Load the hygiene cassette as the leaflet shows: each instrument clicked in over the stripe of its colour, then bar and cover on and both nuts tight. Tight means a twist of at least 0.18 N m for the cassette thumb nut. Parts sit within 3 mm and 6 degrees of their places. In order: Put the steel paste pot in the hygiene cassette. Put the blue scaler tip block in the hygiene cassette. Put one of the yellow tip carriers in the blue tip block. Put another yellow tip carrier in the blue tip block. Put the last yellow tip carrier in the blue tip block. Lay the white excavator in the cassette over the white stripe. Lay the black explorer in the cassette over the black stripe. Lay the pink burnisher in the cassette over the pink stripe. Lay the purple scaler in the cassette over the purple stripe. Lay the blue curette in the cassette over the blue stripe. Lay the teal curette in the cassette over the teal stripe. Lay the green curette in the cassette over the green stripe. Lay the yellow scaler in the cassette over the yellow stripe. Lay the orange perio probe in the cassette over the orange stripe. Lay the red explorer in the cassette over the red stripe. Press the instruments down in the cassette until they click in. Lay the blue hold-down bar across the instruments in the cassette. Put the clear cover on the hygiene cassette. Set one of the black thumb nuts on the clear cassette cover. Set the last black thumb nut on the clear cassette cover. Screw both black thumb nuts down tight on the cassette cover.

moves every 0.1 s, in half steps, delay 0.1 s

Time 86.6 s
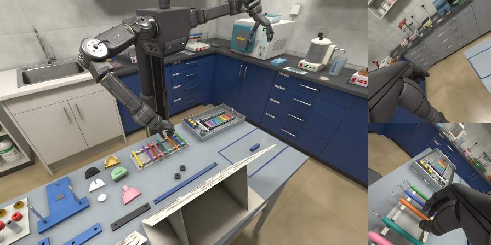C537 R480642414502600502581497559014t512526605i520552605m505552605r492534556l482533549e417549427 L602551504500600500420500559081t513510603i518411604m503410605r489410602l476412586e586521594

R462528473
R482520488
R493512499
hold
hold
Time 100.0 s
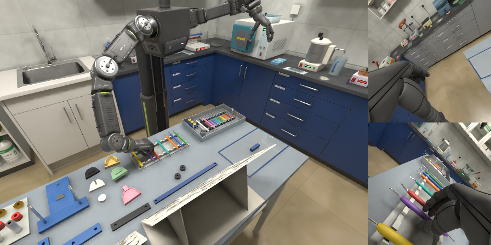C537 R461654400519597514578476557014t512526605i520552605m505552605r491534555l482533550e423566429 L602551504500600500420500559081t513510603i518411604m503410605r489410602l476412586e586521594

hold
Rt500506500i500495500m500496500
hold
Rt500506500i500495500m500495500
Rt500502499i500499500m501500500
Rt501508498i499497499m500498499
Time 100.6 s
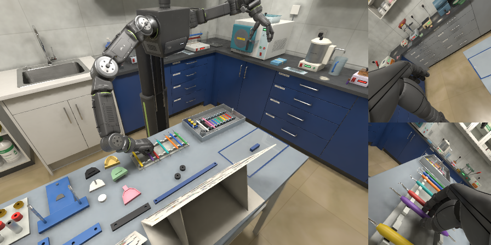C537 R461654400519597514578476557008t512529605i520549606m505549606r491534555l482533550e423565429 L602551504500600500420500559081t513510603i518411604m503410605r489410602l476412586e586521594

Rt501513495i498495497m500495497r500500498l501501498
Rt502515494i498493497m499493496
Rr500500497
R499494503t501513495i499492497m500493497l500500498e495504502
R499486503i499492498r500500498e486500504
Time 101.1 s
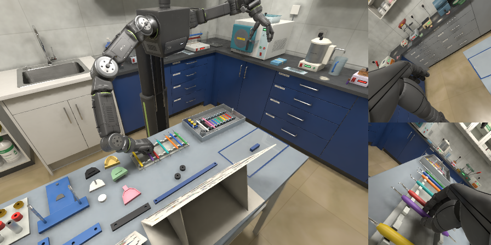C537 R461654400519597514578476557006t513531604i519549605m505549605r492534553l482534548e423566429 L602551504500600500420500559081t513510603i518411604m503410605r489410602l476412586e586521594

R502472504r500500498l500500498
R502452505
R518438516r500500498l500501498
R541434532497502503500
R570444554496502506500r500501498l500501498
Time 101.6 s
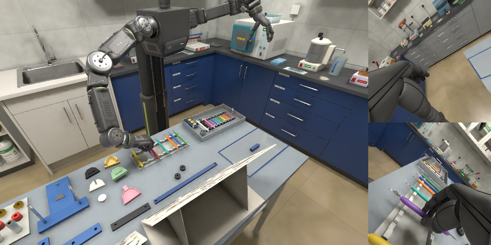C537 R462648401519597514578477557005t512531604i520549606m506549605r492534550l482534545e418561429 L602551504500600500420500559081t513510603i518411604m503410605r489410602l476412586e586521593

R598462577493502510500
R617476595491502510500
R630484604490502511500
R635488606490502511500t502513496m499493497r500501499
R637492607490502511500
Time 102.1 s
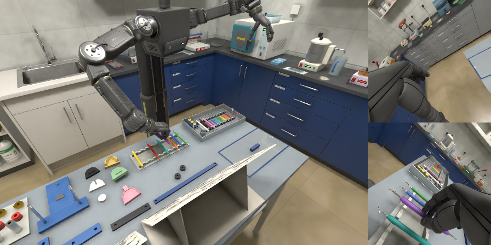C537 R481642416511599509581486557005t512531604i520549606m506549605r492534548l482535543e414553429 L602551504500600500420500559081t513510603i518411604m503410605r489410602l476412586e586521593

R638492609490502511500
R638492609490502511500
R637492607490502511500
R636492608490502511500
R636492608490504511500
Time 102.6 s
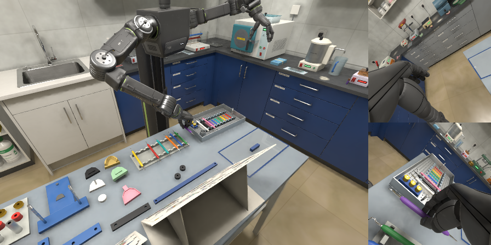C537 R507641436502600502582497558006t513531605i520548606m505549605r492535548l482535543e424559426 L602551504500600500420500559081t513510603i518411604m503410605r489410602l476412586e586521593

R635494606489504514500
R634496605489504514500
R633498603488504512500
R619510591490502511500
R597526575491502509500
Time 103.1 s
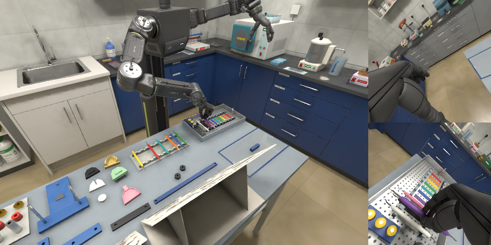C537 R533641456492600495582509556006t513531605i520548606m505549605r492535548l482535543e448570425 L602551504500600500420500559081t513510603i518411604m503410605r489410602l476412586e586521594

R569538552
R538542531497502503500
R517536514
hold
hold
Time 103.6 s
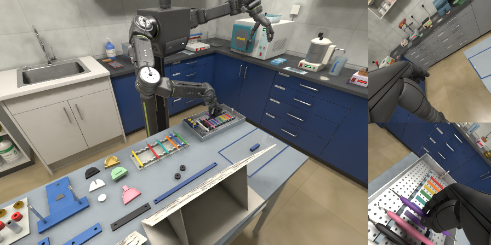C537 R545648465488599493582514555006t513531605i520548606m505549605r492535548l482535543e465578431 L603551504500600500420500559081t513510603i518411604m503410605r489410602l476412586e586521594

hold
hold
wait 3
R495500498
hold
hold
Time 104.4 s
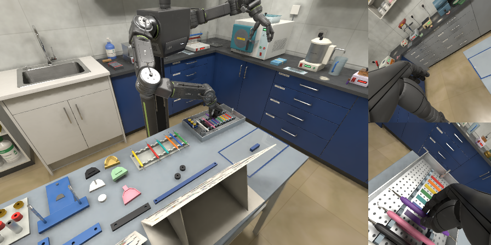C537 R545649464489599493582514555006t513531605i520548606m505549605r492535548l482535543e465578431 L603551504500600500420500559081t513510603i518411604m503410605r489410602l476412586e586521594

hold
R498498501
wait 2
R499504503
R500512504500502500500
R500522504
R500530504501502502500
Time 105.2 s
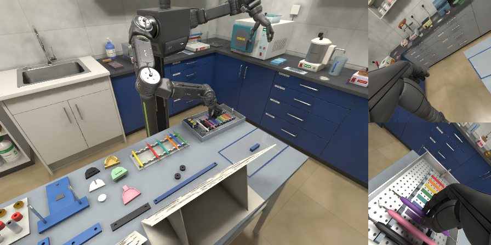C537 R545649464489599493583514555006t513531605i520548606m505549605r492535548l482535543e465579431 L602551504500600500420500559081t513510603i518411604m503410605r489410602l476412586e586521594

R499530503
R499526503
R499520503
R499514503
R498510501
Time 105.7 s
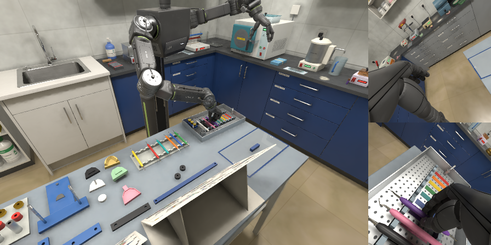C537 R545655465488599493583514554006t513530605i520548605m505548605r492535548l482535543e466581433 L603551504500600500420500559081t513510603i518411604m503410605r489410602l476412586e586521594

Rt501515495i499495498m499496499r500501499
hold
hold
R499506503t501508498i500497499m500498499
R499504503t501500500i500500501m501500500r500499500
Rt500499500i500501500m501501500
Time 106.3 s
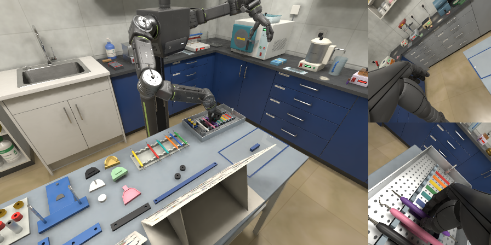C537 R545655465488599493583514554006t512529605i520547605m504548605r492536547l482535543e466581434 L602551504500600500420500559081t513510603i518411604m503410605r489410602l476412586e586521593

R499500503t500499500i500502500m500502500
Rt500498500i500503500m500503500
R499492503t500498500i500504500m500503500
R498488501t500498499m500501500
R498480501
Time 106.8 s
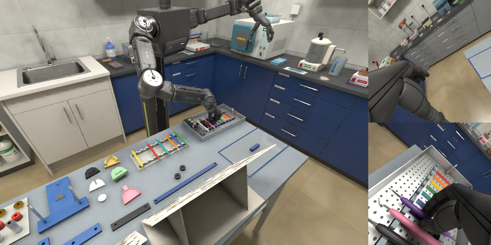C537 R545656465488599493583514554012t512526605i520550605m505551605r492535547l482535543e466581434 L603551504500600500420500559081t513510603i518411604m503410605r489410602l476412586e586521594

R497462497r500500501
R490444491t501500500m500501500r500500503l500499503e486470478
R471434478501500497500t500501500r500499503e464460468
R445436461504500494500r500499505l500499505
R417452436505498491500t500501500
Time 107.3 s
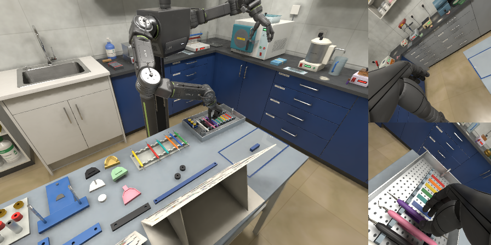C537 R544648464488599493583514554014t513525604i520552605m505551605r492535550l482534545e464578431 L603551504500600500420500559081t513510603i518411604m503410605r489410602l476412586e586521594

R394470418507496490500r500500504l501499503
R379484405507496490500r500500502
R371492402509496490500m500501501r500500502
R370496400509496490500l500500501
R375498400506496489500
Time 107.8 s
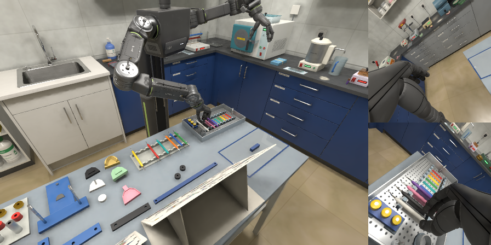C537 R525642449494600497583506556013t512526604i520552605m505552605r492534554l482533549e442568425 L602551504500600500420500559081t513510603i518411604m503410605r489410602l476412586e586521594

R377500401506496489500
R381502404506496489500
R395510415507496490500
R414520429505496491500
R440528452
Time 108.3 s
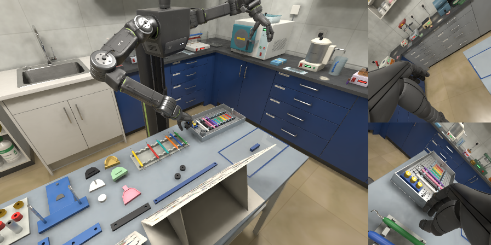C537 R502642430502600502581497558014t512526604i520552605m505553606r492534555l482533550e423559427 L602551504500600500420500559081t513510603i518411604m503410605r489410602l476412586e586521594

R463530471
R482522488
hold
hold
hold
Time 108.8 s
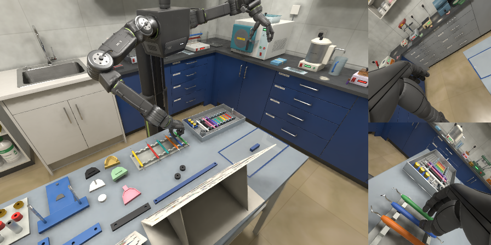C537 R494647424505600503580494559014t512526604i520552605m505553606r492534555l482533550e421560428 L602551504500600500420500559081t513510603i518411604m503410605r489410602l476412586e586521594

hold
hold
hold
hold
R502498504
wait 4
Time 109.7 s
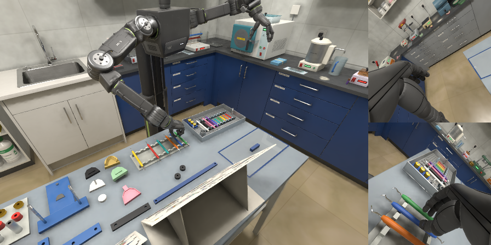C537 R495647424504600503580495559014t512526604i520552605m505553606r492534555l482533550e421560428 L602551504500600500420500559081t513510603i518411604m503410605r489410602l476412586e586521594

R495504504
R492510506
R490524507
R492534506
R493534505e515516500
R497528503
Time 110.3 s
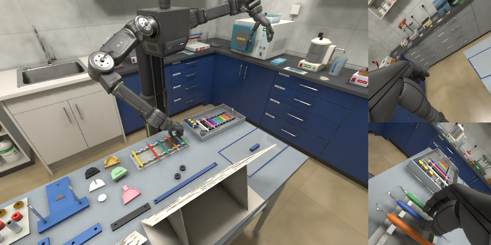C537 R493651425504600503580495559014t512526604i520552605m505553606r492534555l482533550e421562428 L602551504500600500420500559081t513510603i518411604m503410605r489410602l476412586e586521594

hold
hold
hold
hold
hold
Rt500503500i500497500m500497500
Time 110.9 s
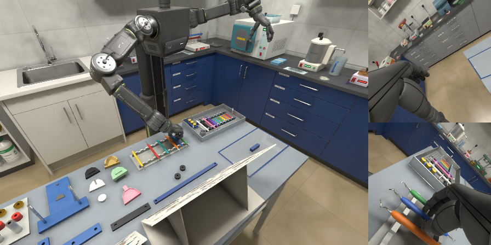C537 R493654425505600503580495559013t512526604i520552605m505552605r492534555l482533550e422563428 L602551504500600500420500559081t513510603i518411604m503410605r489410602l476412586e586521594

Rt500505500i500495500m500495500
Rt500505500m500495500
Ri500495500m500495500
Rt500504499i500498499m500499499
Rt501509497i499497499m500497498r500500499l500500498
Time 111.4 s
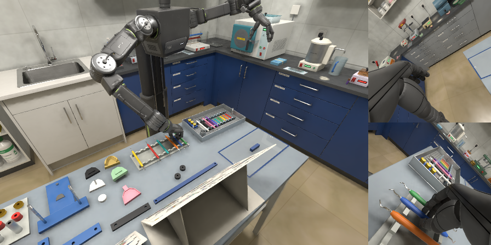C537 R493654425504600503580495559007t512528605i520548606m505548606r492534555l482533550e423563428 L602551504500600500420500559081t513510603i518411604m503410605r489410602l476412586e586521594

Rt502515494i499495497m500495496r500500497
Rm500494497l501500498
Rt501514495i499493497m499493497l501501498
R499492503t501513496r500500498
R499480503r500500498l500500498
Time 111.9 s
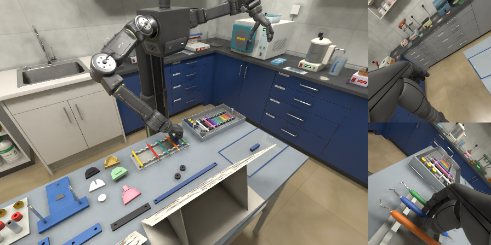C537 R493654425504600503580495559005t513531604i520548605m506548605r492534553l483533548e423563428 L602551504500600500420500559081t513510603i518411604m503410605r489410602l476412586e586521594

R502460505m500493497r500500498l500500498
R511442510
R534436527499500503500r500500498l500500498
R560440548498502505500
R591458571494502507500
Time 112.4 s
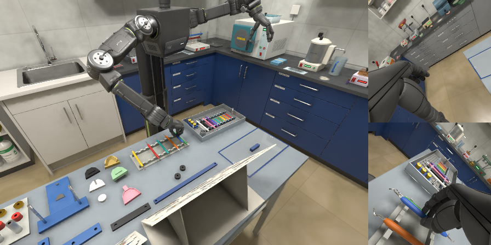C537 R495647426504600503580495559005t513530604i520548605m505548605r492534550l482534545e421559427 L602551504500600500420500559081t513510603i518411604m503410605r489410602l476412586e586521594

R614474589493502510500r499501498l500501499
R628488601493502510500
R634496605493504510500
R637496607491504509500e627550494
R637496607491504509500
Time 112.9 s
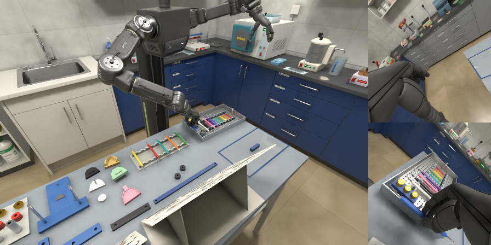C537 R515642442497600499581503559005t513531604i520548605m505547605r491535547l482534543e433564425 L602551504500600500420500559081t513510603i518411604m503410605r489410602l476412586e586521593

R637494607491504509500
R634500605491504509500
R618512592492504508500
R596526578494504507500
R562534551
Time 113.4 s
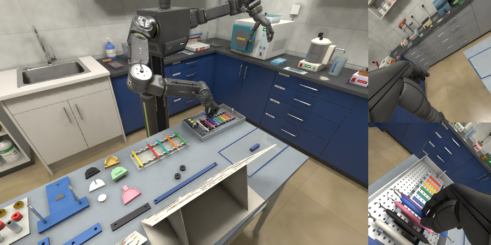C537 R541643461490599494582511556004t513531604i520547605m505547605r491535547l482534543e460574428 L603551504500600500420500559081t513510603i518411604m503410605r489410602l476412586e586521594

R533536531
R512528512
hold
hold
hold
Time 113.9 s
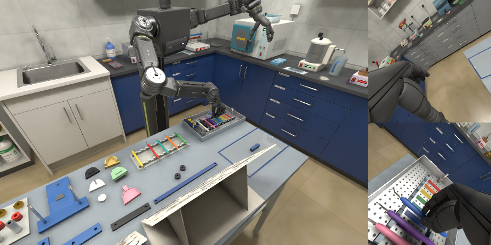C537 R550648468488599493582514555004t513531604i520547605m505547605r491535547l482534543e470579433 L602551504500600500420500559081t513510603i518411604m503410605r489410602l476412586e586521594

hold
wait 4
R496500500
hold
hold
hold
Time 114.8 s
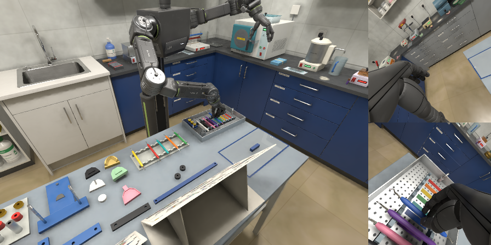C537 R550649468488599493582514555004t513531604i520547605m505547605r491535547l482534543e470579433 L603551504500600500420500559081t513510603i518411604m503410605r489410602l476412586e586521594

R497504503
R498512505497498499500
R500520504
R500526504
R499526503
R499526503
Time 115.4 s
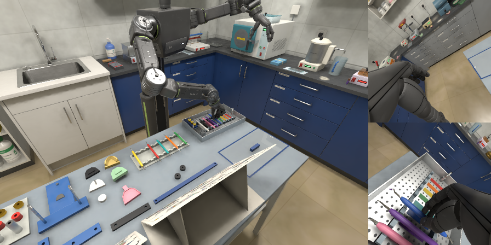C537 R550652468489599492582514556004t513531604i520547605m505547605r491535547l482534543e470580434 L603551504500600500420500559081t513510603i518411604m503410605r489410602l476412586e586521594

R498520501
R498516501
Rt502514495i499495499r500501499l500501499
hold
hold
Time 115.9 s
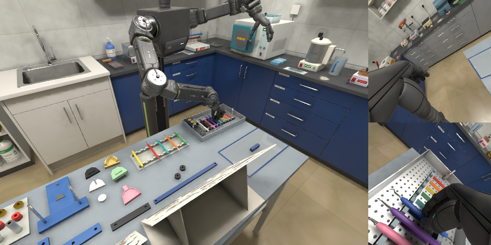C537 R550654468489599491582514556005t512530605i520547605m505547604r491535547l482535543e471582435 L602551505500600500420500559081t513510603i518411604m503410605r489410602l476412586e586521594

hold
Rt501508498i500498499m500498499
R497508499t500501500i500501500m500501500
R497506499t500499500
Ri500502500m500502500
